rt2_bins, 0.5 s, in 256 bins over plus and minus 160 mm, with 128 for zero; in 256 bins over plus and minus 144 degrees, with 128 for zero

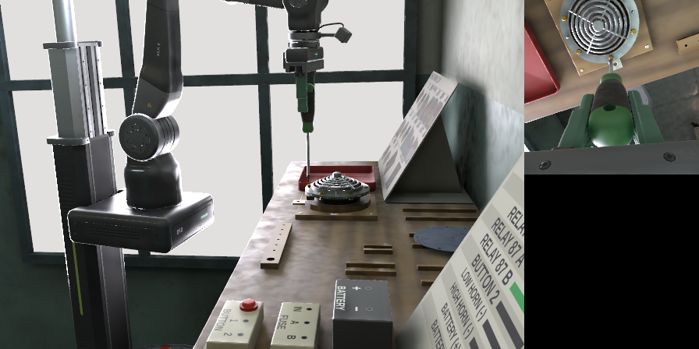R 502 -64 231, 0 0 -100, -3 -100 0, 31. Base. Camera 893 -1253 378, -38 90 -23, 93 38 -4

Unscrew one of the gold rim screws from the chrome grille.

0 129 130 128 128 128 75 205 128 128 128
